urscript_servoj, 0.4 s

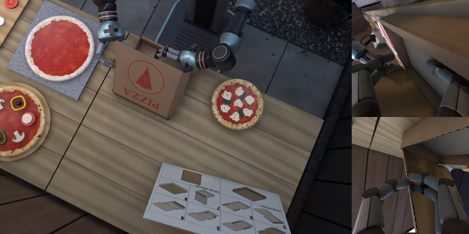R joints -16 -2 116 48 -45 -157, 510 -110 118, 79 52 -33, -60 76 -23, 0, tips 0 -12 130, 12 4 131, -12 4 130. L joints -14 -8 105 53 -72 -106, 419 8 45, 34 -82 -46, 26 55 -79, 62, tips 0 40 139, 12 -39 140, -12 -39 140. Torso joints 739. Base. Camera 716 213 1086, -14 -7 -99, -43 90 0
servoj([-0.2782, -0.0276, 2.0171, 0.8384, -0.7773, -2.7323]) # right
rq_move(255) # right
set_thumb([0.000, -0.012, 0.130]) # right
set_index([0.012, 0.004, 0.131]) # right
set_middle([-0.012, 0.004, 0.130]) # right
servoj([-0.2421, -0.1401, 1.8406, 0.9287, -1.2651, -1.8485]) # left
rq_move(130) # left
set_thumb([0.000, 0.040, 0.139]) # left
set_index([0.012, -0.039, 0.140]) # left
set_middle([-0.012, -0.039, 0.140]) # left
set_torso([0.739])
set_base([0.000, 0.000, 0.0000])

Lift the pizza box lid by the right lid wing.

servoj([-0.2141, -0.0124, 2.0006, 0.8211, -0.8350, -2.6291]) # right
set_thumb([0.000, -0.004, 0.125]) # right
set_index([0.012, -0.001, 0.127]) # right
set_middle([-0.012, 0.000, 0.128]) # right
servoj([-0.2370, -0.1290, 1.8129, 0.9511, -1.2569, -1.8584]) # left
rq_move(102) # left
set_thumb([0.000, 0.054, 0.140]) # left
